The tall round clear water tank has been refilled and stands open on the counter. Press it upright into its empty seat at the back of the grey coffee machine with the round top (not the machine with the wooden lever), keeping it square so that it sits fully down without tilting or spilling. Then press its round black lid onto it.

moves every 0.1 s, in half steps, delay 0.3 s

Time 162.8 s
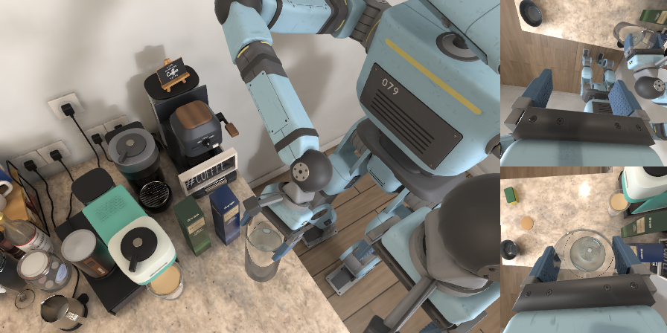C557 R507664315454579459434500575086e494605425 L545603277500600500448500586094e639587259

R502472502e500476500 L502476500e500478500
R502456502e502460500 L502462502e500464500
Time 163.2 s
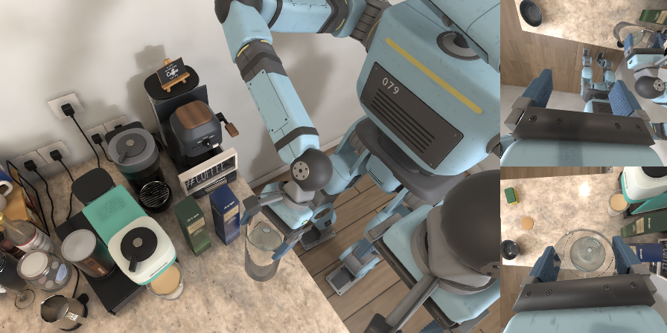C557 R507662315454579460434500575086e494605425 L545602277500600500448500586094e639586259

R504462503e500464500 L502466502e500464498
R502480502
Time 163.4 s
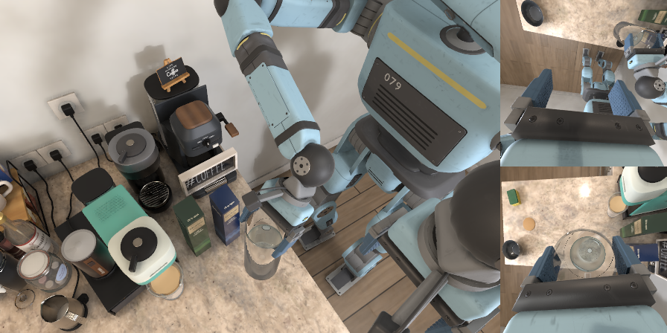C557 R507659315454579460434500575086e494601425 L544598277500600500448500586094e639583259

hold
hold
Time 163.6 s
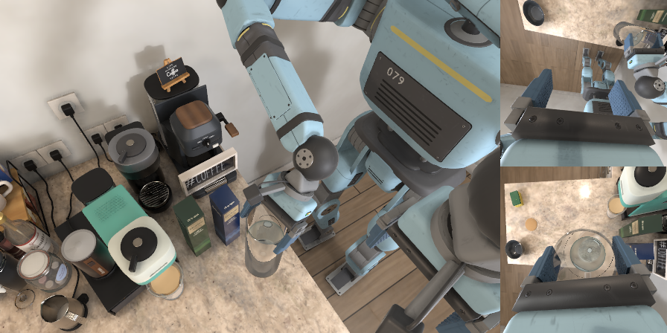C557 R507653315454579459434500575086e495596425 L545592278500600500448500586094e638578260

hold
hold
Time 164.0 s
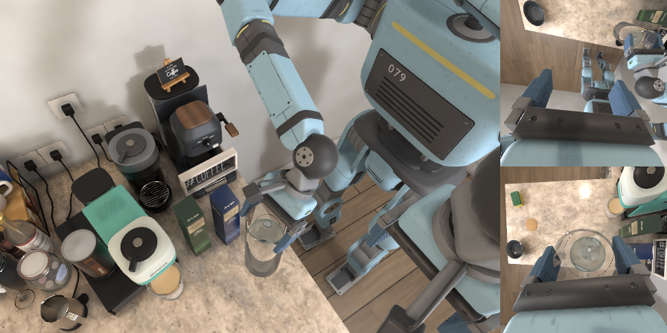C557 R507652315454579460434500575086e494594425 L544592277500600500448500586094e639576259

R495452509500518502500
R489446519500522502500
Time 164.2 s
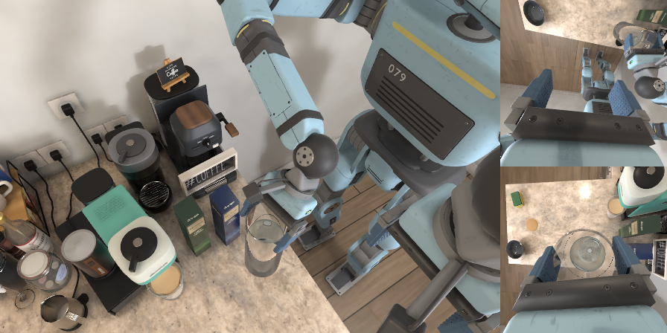C557 R507652315454579460435500576086e494594425 L545592278500600500448500586094e639576259

R479444529498528500500
R468448540498532500500
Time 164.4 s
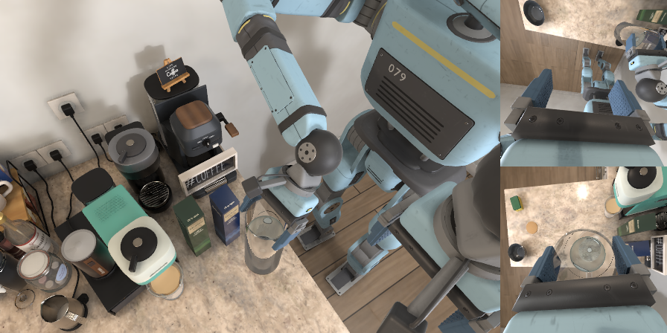C557 R506648315451579463439500579086e495592425 L545591278500600500448500586094e639576259

R458454550500534502500
R451462557500536502500e497472534
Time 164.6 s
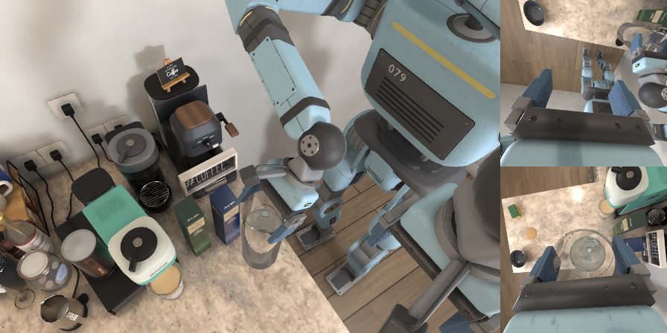C557 R505642318448579468447499585086e496589425 L545592277500600500448500586094e639576259

R446472563498538502500e492478539
R441478568498538500500e489484545
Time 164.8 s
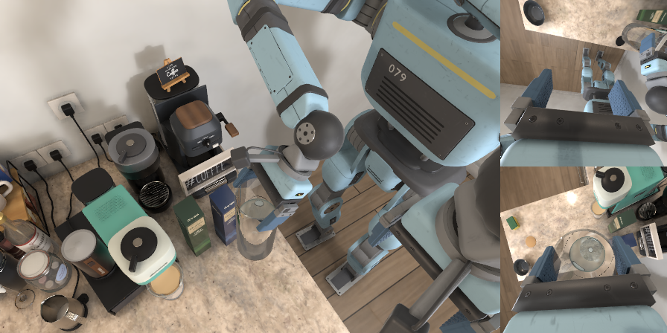C557 R500637322444579475458500591086e496587428 L545591278500600500448500586094e639576259

R439484574500536500500e487490547
R436486577500536502500e486494551
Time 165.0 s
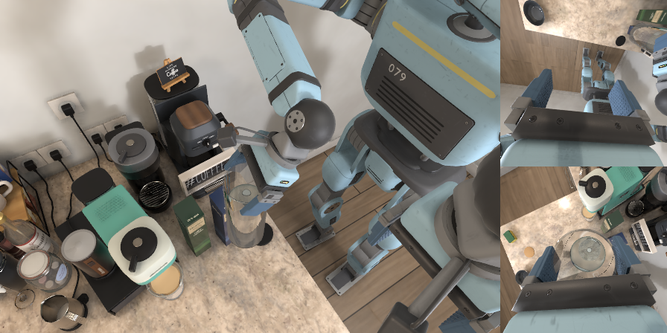C557 R494634329441579483472500596086e496584431 L545591278500600500448500586094e639575259

R436490579500536500500e486496551
R435494581500536500500e486498553
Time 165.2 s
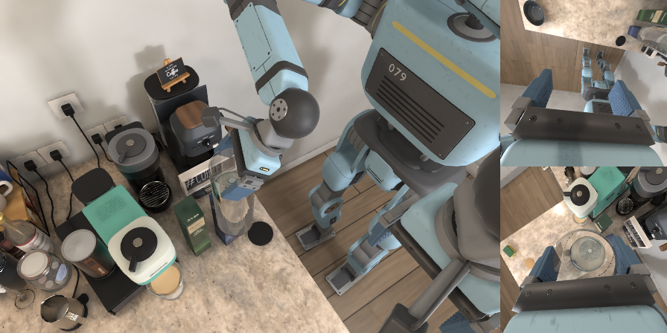C557 R488632336440579491486500599086e495582436 L545592277500600500448500586094e639575259

R433494581500536500500e486500551
R433494581500536500500e488502551
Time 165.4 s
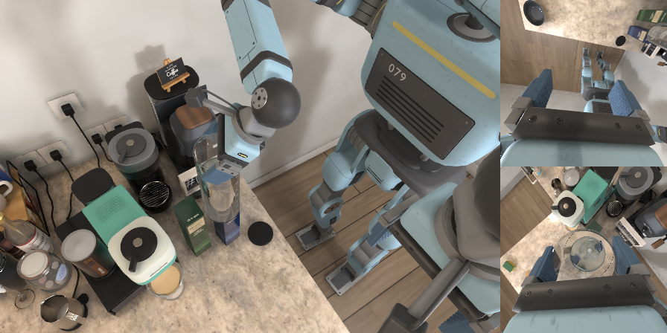C557 R480632345438579500500500600086e493582442 L545592278500600500448500586094e639575259

R433494581500536500500e491504549
R436494579500536502500e491504545
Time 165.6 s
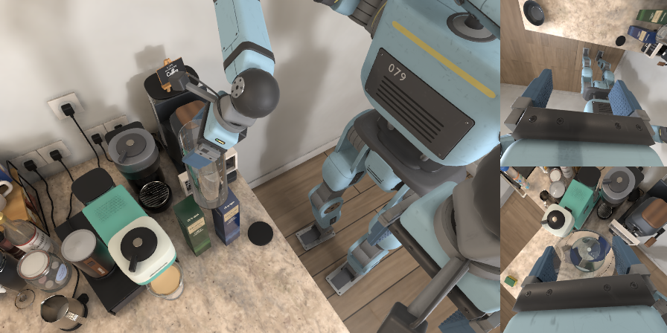C557 R472632354439579508514500599086e491582447 L545591278500600500448500586094e639575259

R436494579500536500500e492506543
R436492577500536500500e492508541
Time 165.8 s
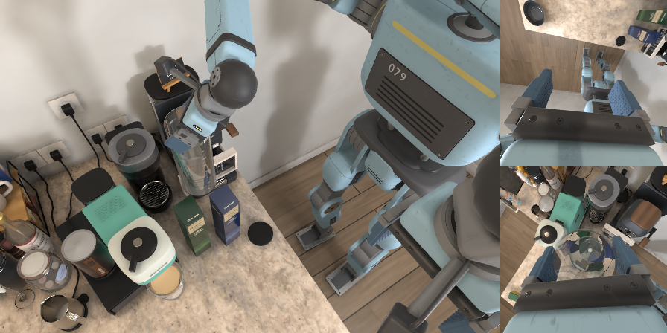C557 R464632363441579517527500596086e490582453 L545592278500600500448500586094e639575259

R436494579500536500500e494508540
R436494577500536502500e494508538
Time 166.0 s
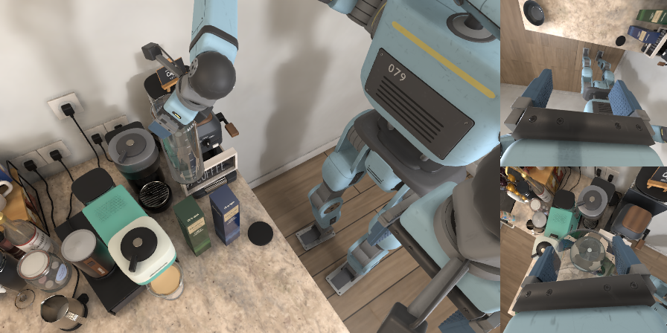C557 R458632370443579523537500593086e489583458 L545591278500600500448500586094e639576259

R438492578500536502500e495508534
R438492578500536500500e497508534
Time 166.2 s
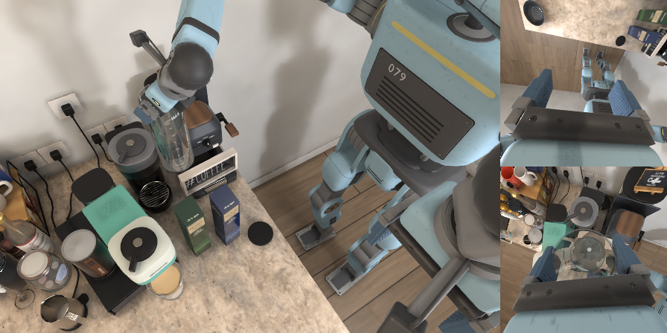C557 R449632381448579533553500585086e488584463 L545591278500600500448500586094e639575259

R438494580500536500500e496510528
R440496580500536500500e496512526
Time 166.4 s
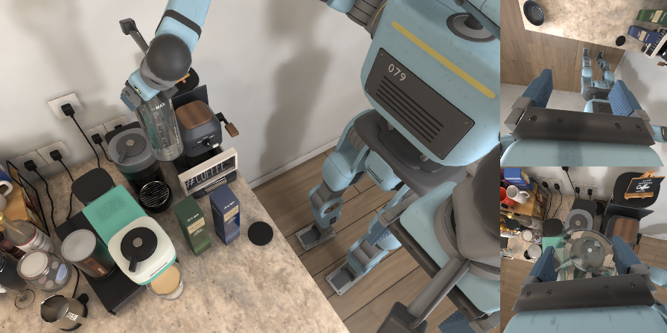C557 R441632390453579540565500576086e487585467 L545591278500600500448500586094e639576259

R442496580500536500500e496512524
R444498579500536500500e495514518
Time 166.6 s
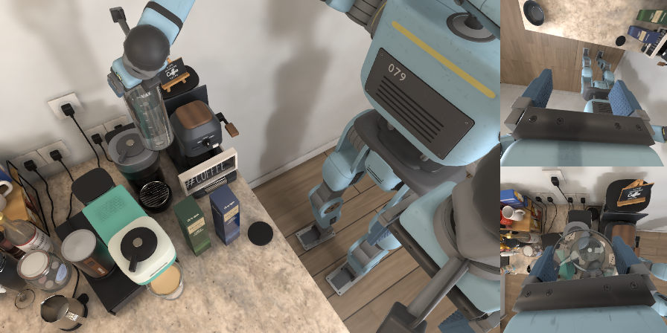C557 R436632397458579545572500569086e486586471 L544591278500600500448500586094e639575259

R444498581500536502500e495514518
R446498581500534502500e496514516
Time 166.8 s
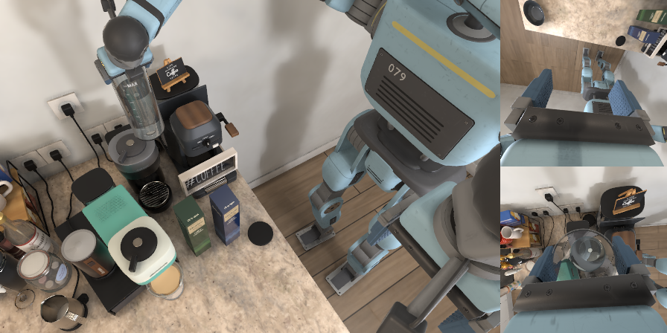C557 R427632408466579551583500555086e486588474 L545591278500600500448500586094e639575259

R449498583500534500500e496516512
R451502584500536500500e495518505
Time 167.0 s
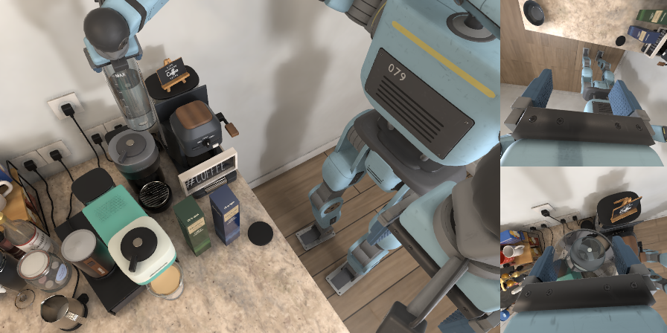C557 R422632415472579555589499546086e485590476 L544591278500600500448500586094e639575259

R454508576500536500500e494522499
R460518569500534500500e491528495
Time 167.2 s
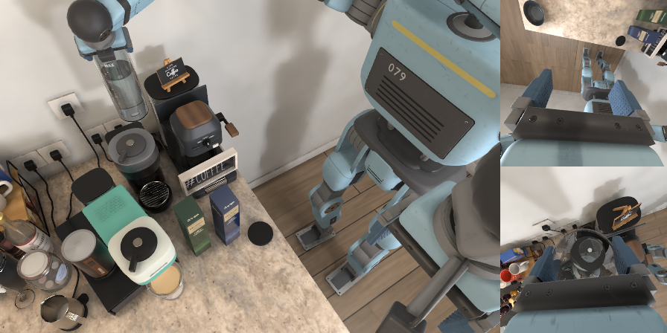C557 R415633424479579558594500534086e484591478 L544591278500600500448500586094e639575259

R468540554500532500500e490536488
R476558539500530502500e488540484
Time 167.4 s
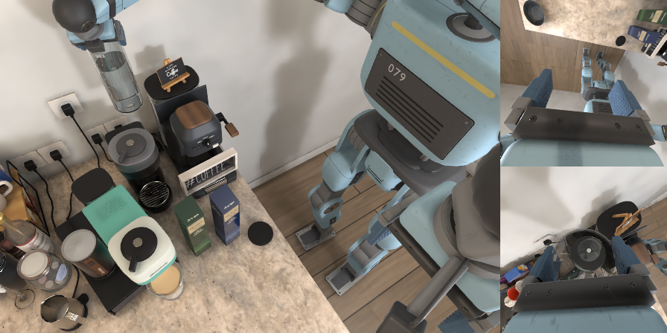C557 R408634436490579561599500516086e484594478 L545591278500600500448500586094e639576259

R489578521502526500500
R499592510502524500500
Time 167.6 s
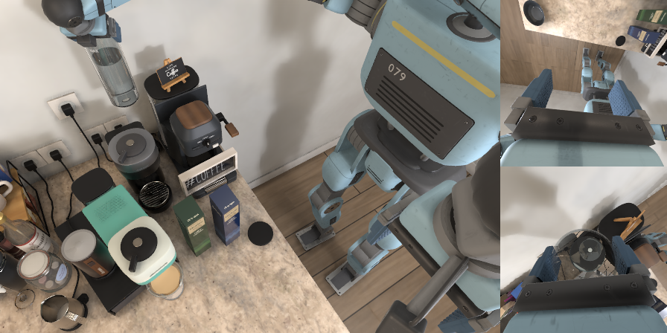C557 R403638444498579561600500503086e483597478 L544591278500600500448500586094e639575259

R504598501500522498500
R504598499500522498500
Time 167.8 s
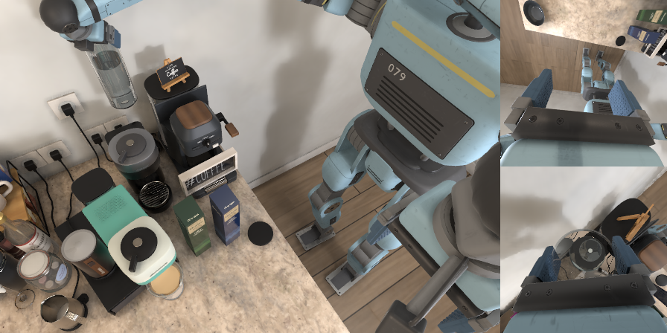C557 R401644447503579561600500494086e481602477 L544591278500600500448500586094e639575259

R507598497500522500500
R507596497502520500500
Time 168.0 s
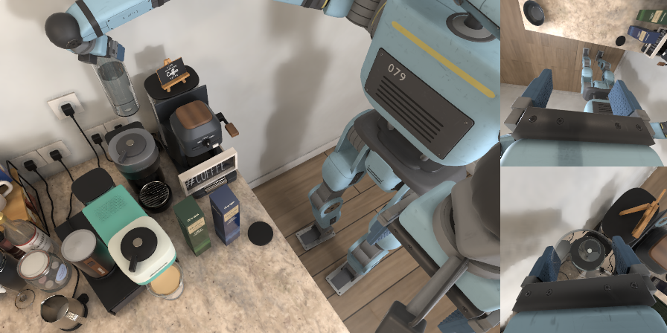C557 R400655449509579561599501485086e480608475 L544591278500600500448500586094e639575259

R507584497500518500500
R507568497500514500500
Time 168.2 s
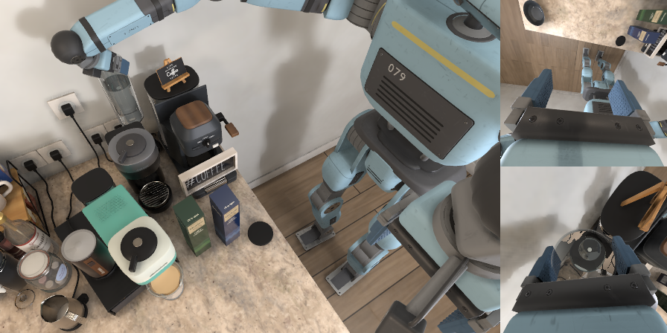C557 R400669449516579559597500474086e479615472 L544591278500600500448500586094e639575259

R504546499502510500500
R504526499502508498500
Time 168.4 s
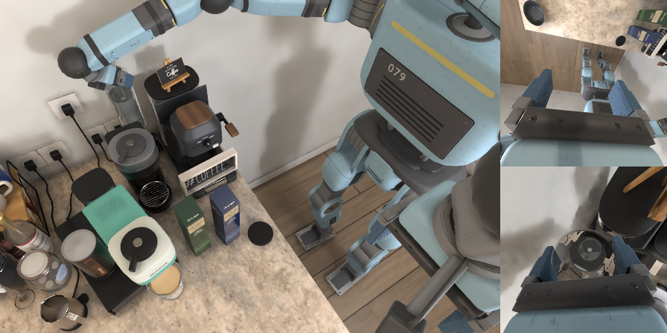C557 R401678449519579558595500468086e478622469 L544591278500600500448500586094e639575259

R505508497500504500500
hold
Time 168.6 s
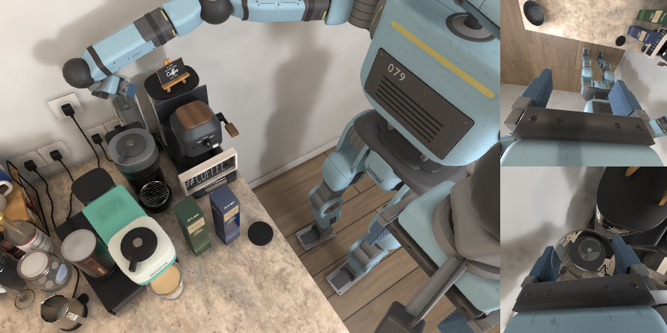C557 R401689448523579557592500462086e478628466 L544591278500600500448500586094e639575259

hold
R502492500
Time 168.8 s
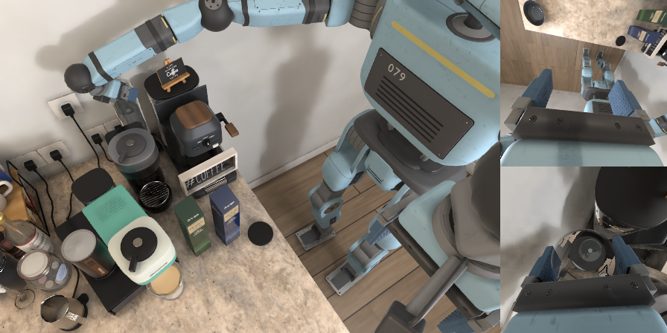C557 R401692448525579556591500459086e478632463 L544591278500600500448500586094e639575259

R502494500
R504502501
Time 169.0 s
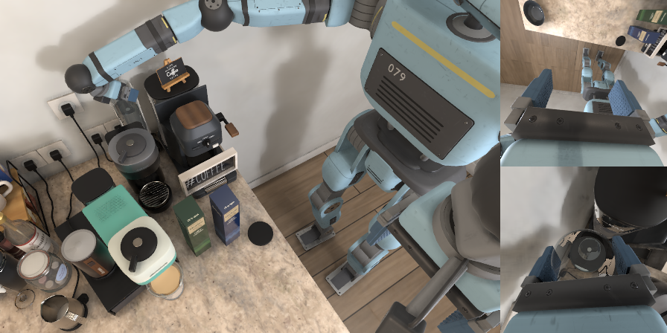C557 R401692448525579556591500459086e478632464 L544591278500600500448500586094e639575259

R506512503
R507524505
